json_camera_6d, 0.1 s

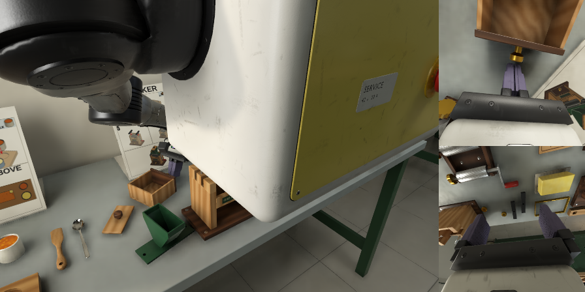R 175 -120 853, 1 89 45, 83 -26 50, 94. L -148 88 876, -19 97 13, -86 -23 46, 0. Base. Camera 1349, -1 -89 -45
{"right": {"position": [0.175, -0.120, 0.853], "rotation": [-0.561, -0.371, 0.740, 0.828, -0.260, 0.498], "gripper": 0.094}, "left": {"position": [-0.148, 0.088, 0.876], "rotation": [-0.478, 0.027, -0.878, -0.858, -0.226, 0.461], "gripper": 0.000}, "base": [0.000, 0.000, 0.000]}

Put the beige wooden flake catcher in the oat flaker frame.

{"right": {"position": [0.175, -0.120, 0.853], "rotation": [-0.561, -0.371, 0.740, 0.828, -0.260, 0.498], "gripper": 0.094}, "left": {"position": [-0.148, 0.088, 0.876], "rotation": [-0.478, 0.027, -0.878, -0.858, -0.226, 0.461], "gripper": 0.036}, "base": [0.000, 0.000, 0.001]}
